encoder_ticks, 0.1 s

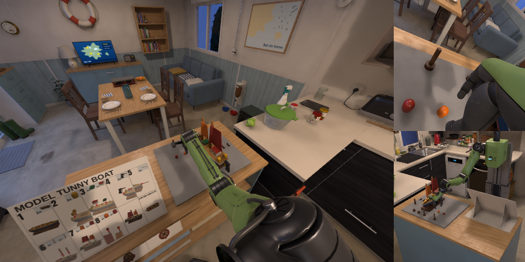R joints 29 15 78 -73 22, 634 -313 70, 0 0 -100, 90 -43 0, 26, tips 15 18 125, 15 75 126, 6 43 74, -10 40 66. Torso joints 838. Base. Head -34 40. Camera 121 -48 703, 63 -43 -64, -56 -83 0
2376,2220,2937,1221,2302,26,15,18,125,15,75,126,6,43,74,-10,40,66,838,0,0,2048,1659,2504

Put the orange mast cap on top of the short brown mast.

2375,2220,2937,1225,2303,25,15,18,125,15,75,126,6,43,74,-10,40,66,838,0,0,2048,1660,2504
